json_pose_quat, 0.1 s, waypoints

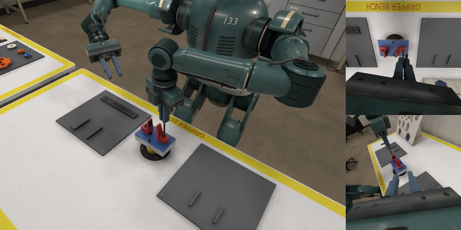R 398 -204 1021, 34 80 -50, 92 -39 0, 25. L 430 36 981, 0 0 -100, 23 97 0, 4. Base. Camera 825 345 1459, -60 -42 -68, -59 80 3
{"right": {"position": [0.398, -0.204, 1.021], "rotation": [0.277, -0.722, -0.478, -0.416], "gripper": 0.025}, "left": {"position": [0.430, 0.036, 0.981], "rotation": [0.001, -0.114, -0.993, 0.000], "gripper": 0.004}, "base": [0.000, 0.000, 0.000]}

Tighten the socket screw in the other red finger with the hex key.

{"right": {"position": [0.398, -0.203, 1.021], "rotation": [0.277, -0.722, -0.478, -0.417]}, "left": {"position": [0.430, 0.037, 0.977], "rotation": [0.000, -0.114, -0.994, 0.000], "gripper": 0.000}}
